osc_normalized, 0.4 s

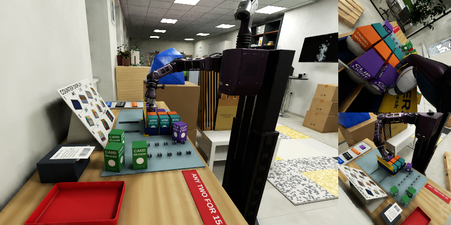R 491 -157 114, 21 3 -98, 1 100 3, 31, tips 14 9 105, 13 67 106, 5 38 53, -9 36 47, -18 35 42. Base. Camera 583 772 386, -21 -93 -30, -98 21 4

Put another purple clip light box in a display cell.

[-0.005, -0.003, -0.061, 0.000, 0.000, 0.000, 0.60, 0.000, 0.000, 0.000, 0.000, 0.000, 0.000, 0.000, 0.000, 0.000, 0.000, 0.000, 0.000, 0.000, 0.000, 0.000, 0.000, 0.000, 0.000]
